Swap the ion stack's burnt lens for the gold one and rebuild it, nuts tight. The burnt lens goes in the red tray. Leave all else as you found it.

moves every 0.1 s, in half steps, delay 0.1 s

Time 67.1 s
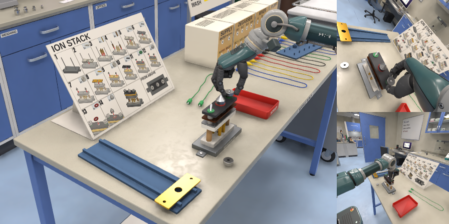C530 R544622497501600500401501489022t515526625i524562626m507563625r490540566l479539560e642581469

R501498498502394501500t501520494i498492497m499491497r500500497
R501498496500384500500t502528490i498486495m499488495r500500497l501500497
R502498494500380500500t501523492i498486495m500490496r500500497
R502498494502378501500t501525491i498485494m500489495r500500497l501501498
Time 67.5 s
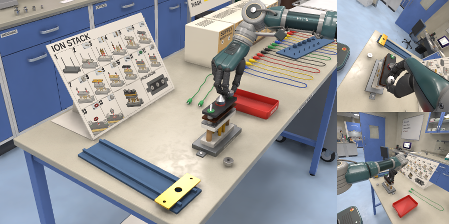C530 R544622497501600500440500420018t516529624i524562625m506561625r490540562l479539556e625570477

R502498494502378501500t500518494i498488496m500493497r500500497l500500498
R501498496502378501500r500500497l500500498
R503498497501378498500t501522493i498488496m499492497l500500498e401470505
R503498497503376499500t501525492i498487496m500491496r500501497l500501498
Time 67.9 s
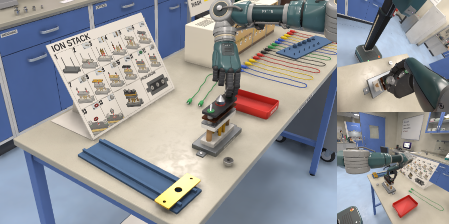C530 R544622496499600500525500403018t515528624i524562625m506561625r490540559l479540554e604562480

R503498499503376499500t502527490i498485495m500489495l500501498
R503500499503378499500l500501498
R503500499504378499500t501527490r500501499e479478495
R503498499504378499500l500501499
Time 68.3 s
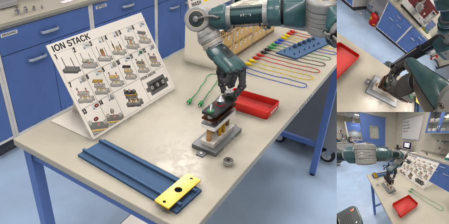C530 R545622496500600500591500459018t515529624i524562625m507561625r490541557l478541551e595559479

R502500501503378499500
R502500501500378500500r499502499
R502500501502378501500e555500500
R500500500502378501500
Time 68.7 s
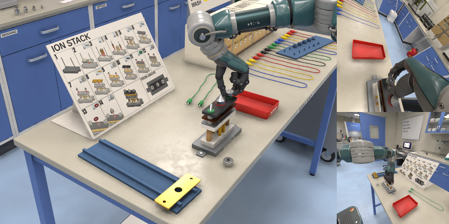C530 R545622497500600500589501546017t513529624i524561625m507561625r490543556l478542551e602557479

R498500499502378501500t505528490i497487495
R499500497502378501500
R499500497502378501500
R499498497502378501500
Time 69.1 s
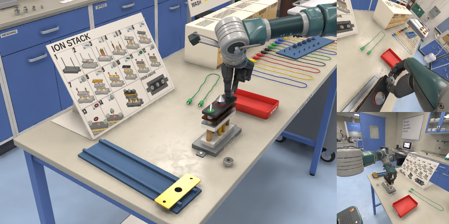C530 R545622497500600499519501598018t515529624i523562625m507561625r490543556l478542551e623566477

R499498497502382501500
R499498497502388501500e594566460
R499498497502394501500
R499498496502402501500
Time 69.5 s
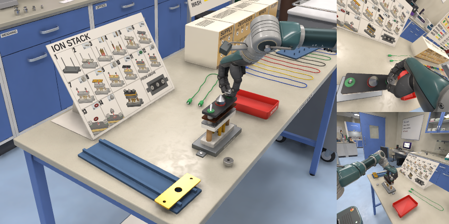C530 R545622497501600499441501581018t515529624i523562625m507561625r490543556l478542551e641580470

R499498497501420503500
R499498497501456503500
R499498497501486503500
Rt502526491m499490496
